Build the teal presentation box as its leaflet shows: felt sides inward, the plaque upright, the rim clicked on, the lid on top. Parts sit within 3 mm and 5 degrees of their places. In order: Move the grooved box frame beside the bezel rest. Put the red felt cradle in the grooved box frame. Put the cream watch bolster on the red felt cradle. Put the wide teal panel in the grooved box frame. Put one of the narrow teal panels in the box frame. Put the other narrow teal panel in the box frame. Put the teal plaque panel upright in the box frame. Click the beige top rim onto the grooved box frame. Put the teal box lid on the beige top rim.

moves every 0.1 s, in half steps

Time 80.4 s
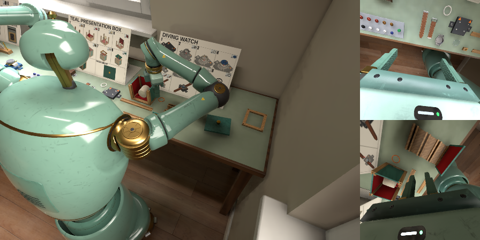C549 R477653419500600500521500402025e534618379 L360637454500600500591500458110e303573409

R522506427498568500500
R520508427498566500500e524534455
R520514433498562500500
R517520439498556500500
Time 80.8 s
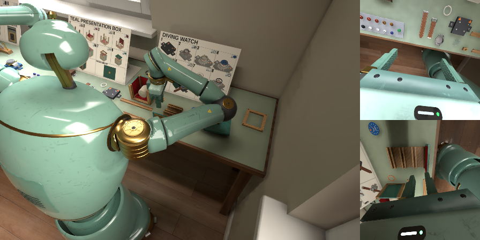C549 R482655404500600500473500404025e540624369 L360637454500600500591500458110e303573409

R512522459498534500500
R505522478
R500514492
hold
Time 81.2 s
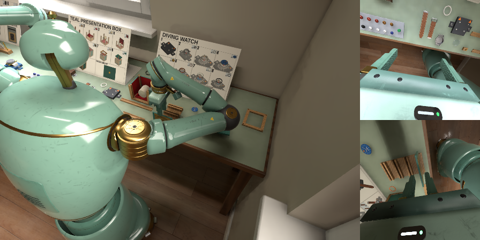C549 R483659398500600500459500409025e542628364 L360637454500600500591500458110e303573409

R500500498
hold
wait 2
R500508498500502500500
R502518498
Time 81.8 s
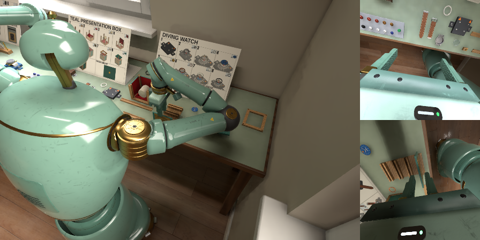C549 R484661398500600499459499409025e542629363 L360637454500600500591500458110e303573409

R502528498
R500532500
R500528498
R500520498
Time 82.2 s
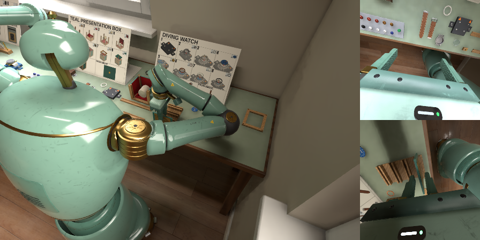C549 R484667397500600499458499409025e542633362 L360637454500600500591500458110e303573409

R500510498
R500502500
hold
R500498500500500500475
hold
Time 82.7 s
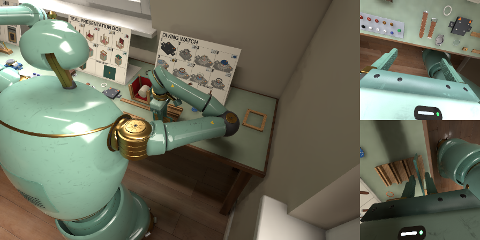C549 R484668398500600499459499409023e542633361 L360637454500600500591500458110e303573409

hold
hold
hold
hold
R498482498
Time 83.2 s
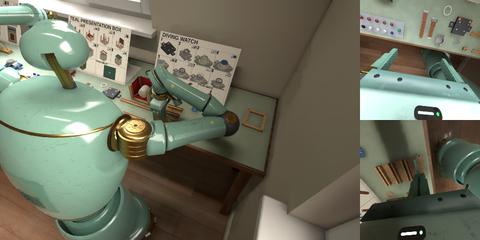C549 R484667397500600499459499409004e542633361 L360637454500600500591500458110e303573409

R498458502
R493426512
R483402525
R463400550
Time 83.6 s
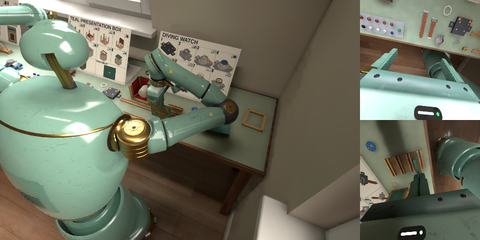C549 R481651402500600500458500409004e541625368 L360637454500600500591500458110e303573409

R446414573e451428590
R433434593e437428591
R427452600
R424468602
